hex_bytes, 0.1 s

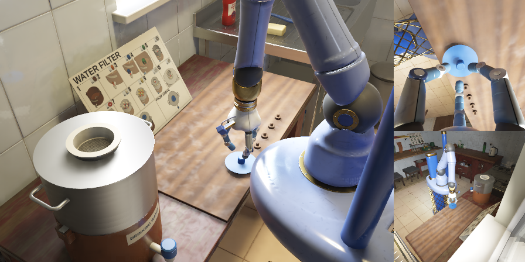R 123 724 836, 1 100 0, -21 0 98, 39, tips 0 -28 147, 24 14 146, -24 14 146. Base. Camera 805, -1 62 79, 100 1 0

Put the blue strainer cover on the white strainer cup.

7F78018078067F4819B82800800800800800800800800800800800800
